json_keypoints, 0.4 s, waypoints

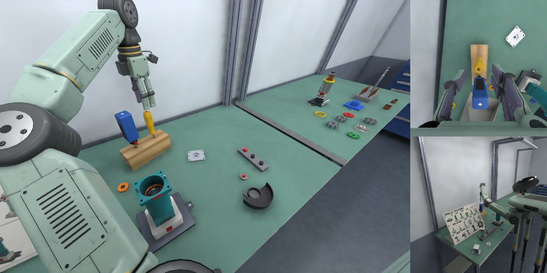R 784 -24 241, 0 0 -100, -90 -44 0, 54. Base. Head -23 39. Camera 235 -33 479, 72 -30 -63, -39 -92 0
{"arm": {"points": [783.3, -23.7, 361.3, 817.1, -7.9, 241.4, 750.6, -40.2, 241.2]}, "base": [0.0, 0.0, 0.000], "head": [-0.399, 0.679]}

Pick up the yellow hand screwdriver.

{"arm": {"points": [782.9, -22.5, 301.8, 816.7, -6.7, 181.9, 750.2, -38.9, 181.7]}, "base": [0.2, 0.0, 0.000]}
